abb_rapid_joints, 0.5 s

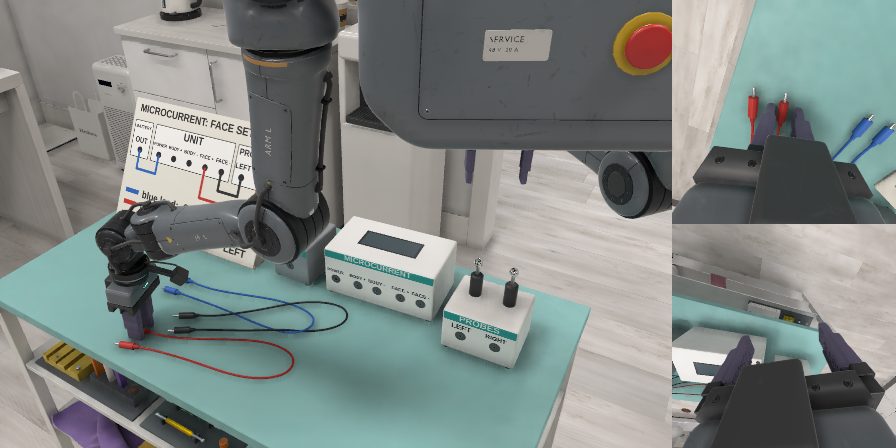R joints 17 -6 -23 81 8 -99 16, 501 -64 974, 0 0 -100, 0 -100 0, 94. L joints 5 0 64 72 16 -68 2, 223 599 795, 1 9 -100, 99 -15 0, 26. Torso joints 627. Base. Camera -560 128 1549, 83 10 -55, 10 -99 -4
T_ROB_R: MoveAbsJ [17.0,-5.9,-22.9,81.1,8.1,-99.1,15.6], vmax, fine, tool0;
T_ROB_R: g_MoveTo 94.0;
T_ROB_L: MoveAbsJ [5.0,0.1,64.0,71.6,16.2,-68.2,1.7], vmax, fine, tool0;
T_ROB_L: g_MoveTo 25.8;
Set_torso [627.2];
Set_base [0.0,0.0,0.0];

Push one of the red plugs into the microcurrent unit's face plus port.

T_ROB_L: MoveAbsJ [4.9,-0.1,63.9,71.8,16.3,-68.3,1.7], vmax, fine, tool0;
T_ROB_L: g_MoveTo 0.0;
Set_base [0.0,-0.1,0.0];
